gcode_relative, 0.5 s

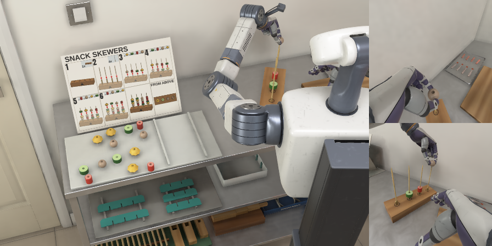R 536 -93 153, -3 48 -88, 94 32 14, 96, tips 15 -12 123, 21 106 124, 4 106 125, -13 107 122, -28 104 102. L 726 44 221, -9 -49 -86, -98 19 0, 11, tips 16 -28 124, 15 -65 126, 6 -44 66, -10 -42 59, -22 -40 53. Base. Camera -840 372 1261, 72 3 -69, 2 -100 -1

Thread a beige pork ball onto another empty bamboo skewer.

T2 G91 G1 X-0.2 Y-0.2 Z-11.2 A0.0 B0.0 C0.0 S0.0
T2 M100 (thumb) -1.5 0.0 0.1
